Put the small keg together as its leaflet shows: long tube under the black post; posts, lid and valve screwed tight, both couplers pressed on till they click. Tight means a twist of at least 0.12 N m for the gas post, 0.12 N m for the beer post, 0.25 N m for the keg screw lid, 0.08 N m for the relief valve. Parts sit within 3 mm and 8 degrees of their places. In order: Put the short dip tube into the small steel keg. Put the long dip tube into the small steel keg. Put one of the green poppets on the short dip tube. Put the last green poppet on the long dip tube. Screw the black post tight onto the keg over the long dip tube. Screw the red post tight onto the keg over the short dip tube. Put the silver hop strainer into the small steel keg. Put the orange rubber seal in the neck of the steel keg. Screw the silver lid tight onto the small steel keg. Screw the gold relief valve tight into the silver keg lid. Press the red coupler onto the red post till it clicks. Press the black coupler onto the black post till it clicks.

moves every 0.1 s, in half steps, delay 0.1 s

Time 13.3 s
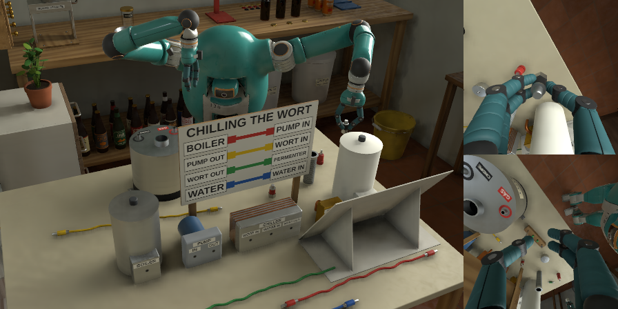C533 R465690657500600498522501598022t500480645i512519647m488519647e398661672 L614732662492599494597506478011t500515645i512485647m488487646e632666739

R500458503e502458514 L499458501e504464504
R500456503e501454518 L500454503e506466503
R501456501499500499500e502452523 L501456501e506470500
R500462500e503456524 L500460500e506478500
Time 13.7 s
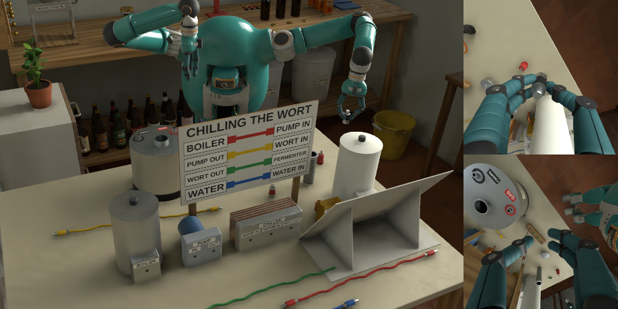C533 R465680658500600498522502598022t500480645i512519647m488519647e399651676 L614722662492599492597506477011t500515645i512485647m488487646e633657740

R499468499e505464523 L500468500e504486499
R500474497501500501500e508466523 L500474500e506498497
R500482494503500500500e509472524 L499482499503500500500e504506493
R500502492506500500500e508492514 L500504500506500500500e502518487
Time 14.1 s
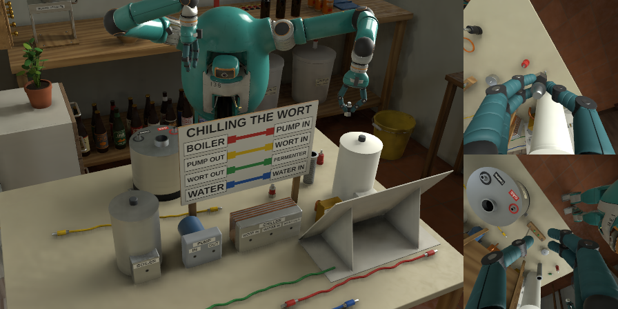C533 R465672657500600497522503598022t500480645i512519647m488519647e400642681 L614713662492599492597506477011t500515644i512485647m488487646e634654740

R499510493 L500508497
hold
R500498500
hold
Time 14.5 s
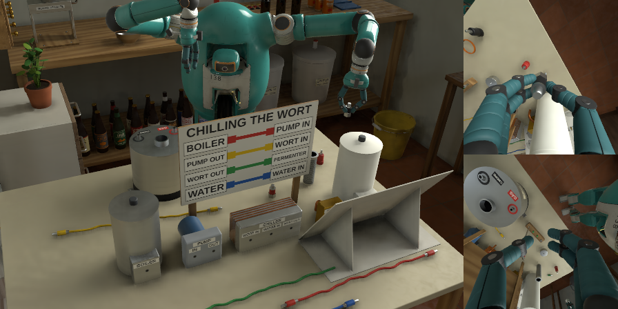C533 R465674656500600501522499598022t500480645i512519647m488519647e401642682 L614715662492600495597507478011t500515644i512485647m488487646e634657738

hold
B500499501
L500498500 B501496503
B503491507
